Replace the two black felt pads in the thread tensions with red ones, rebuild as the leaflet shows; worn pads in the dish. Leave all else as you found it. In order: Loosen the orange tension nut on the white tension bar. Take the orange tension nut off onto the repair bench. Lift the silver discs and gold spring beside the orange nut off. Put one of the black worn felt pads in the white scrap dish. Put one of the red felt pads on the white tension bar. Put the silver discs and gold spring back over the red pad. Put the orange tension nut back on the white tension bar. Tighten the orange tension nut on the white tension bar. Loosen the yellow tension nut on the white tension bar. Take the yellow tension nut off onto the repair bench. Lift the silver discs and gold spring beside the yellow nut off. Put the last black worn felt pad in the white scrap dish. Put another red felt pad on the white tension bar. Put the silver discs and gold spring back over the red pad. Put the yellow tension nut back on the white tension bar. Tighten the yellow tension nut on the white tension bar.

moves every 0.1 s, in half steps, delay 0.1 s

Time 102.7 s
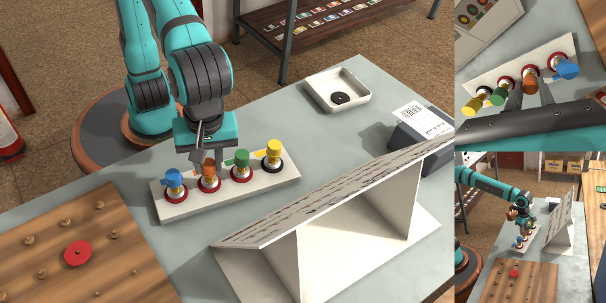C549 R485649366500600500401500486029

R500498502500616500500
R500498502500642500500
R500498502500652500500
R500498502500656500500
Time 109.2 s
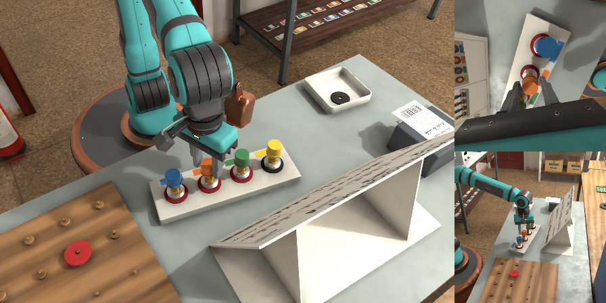C549 R485649366500600500414500551038

R500498502500370500500
R500496502500414500500
hold
hold
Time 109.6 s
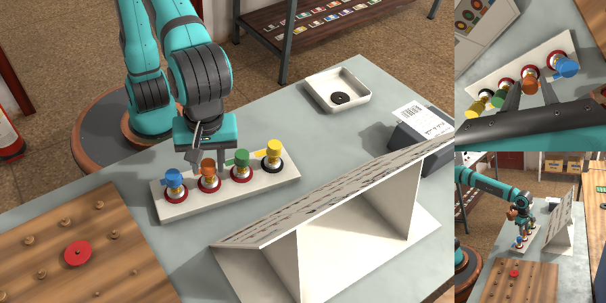C549 R485649366501600500401501487038

hold
hold
R498498504500500500462
hold
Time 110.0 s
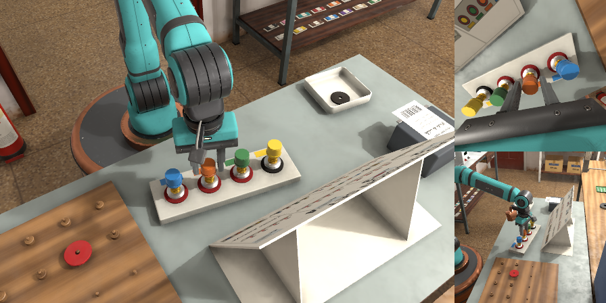C549 R485649366500600500401500485038

hold
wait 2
R498498502500530500500
R498498502500574500500
R498498502500616500500
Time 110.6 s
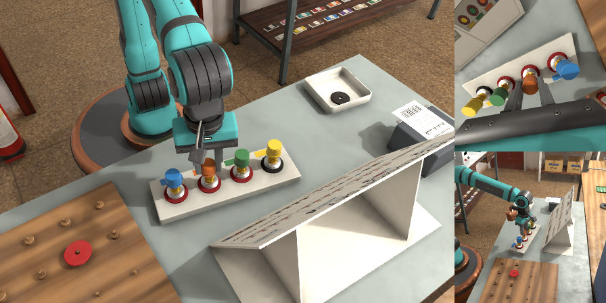C549 R485649366500600500400500491029

R498498502500642500500
R498498502500654500500
R498498502500658500500
R500498502500658500500
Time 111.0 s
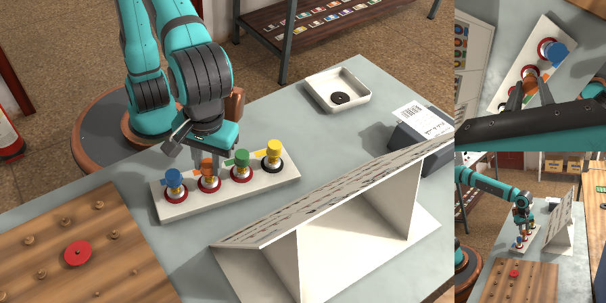C549 R485649366500600500413500549029

R500498504500658500500
R500498504500658500500
R498498502500658500500
R498498502500658500500
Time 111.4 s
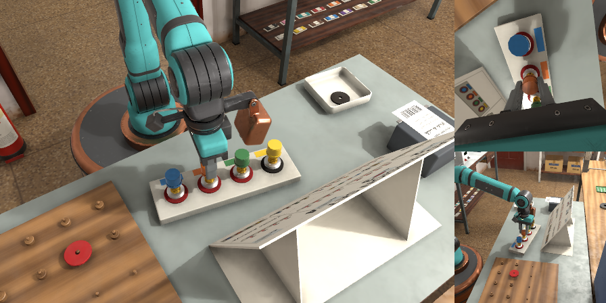C549 R485649366500600500486500599029

R498498502500658500500
R500498502500658500500
R500500502500658498500
R500498502500658498500
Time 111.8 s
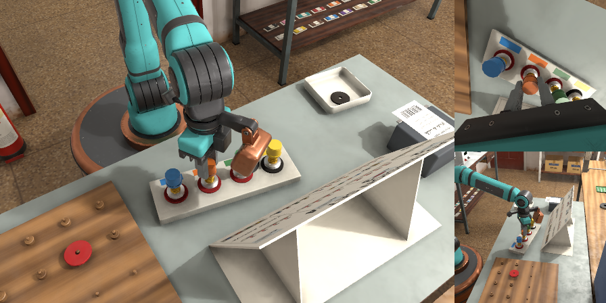C549 R485649366500600500555500583029

R500498502500658498500
R500498502500658498500
R500498502500658498500
R500498502500658498500
